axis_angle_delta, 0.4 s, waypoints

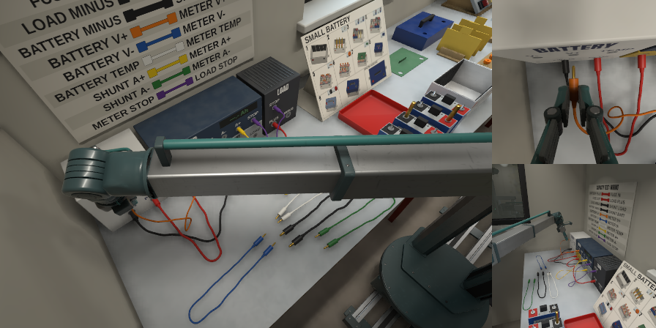R 851 -677 156, -1 -37 -93, -100 3 0, 11. Base. Camera 789 -234 700, -33 -51 -80, -79 61 -6

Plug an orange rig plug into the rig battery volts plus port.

position: 0.1 -0.6 -3.1; rotation: -0.03 -0.15 0.99 2.0; gripper: 0.0
base: 0.0 0.0 0.0
